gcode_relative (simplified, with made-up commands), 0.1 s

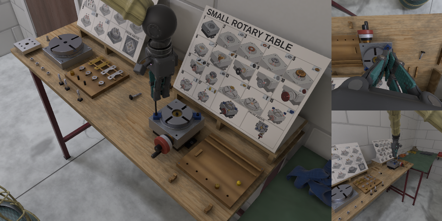R 682 -495 1039, 0 0 -100, 39 92 0, 4. Base. Camera 181 -946 1650, 53 45 -71, 65 -76 0

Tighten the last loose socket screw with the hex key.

G91 G1 X-1.7 Y-2.0 Z0.0 A0.1 B-0.2 C-4.4 S0.0
